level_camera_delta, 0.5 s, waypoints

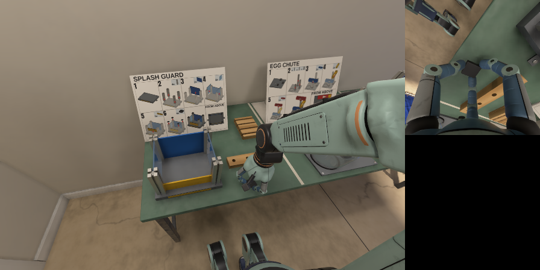R 181 536 249, 0 100 0, -35 0 94, 31, tips 0 -23 146, 21 12 146, -20 11 146. Base. Head -12 48. Camera 574, 0 74 67, 100 0 0

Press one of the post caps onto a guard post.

R501492501500500500485t500509497i487493494m513493495 E501500
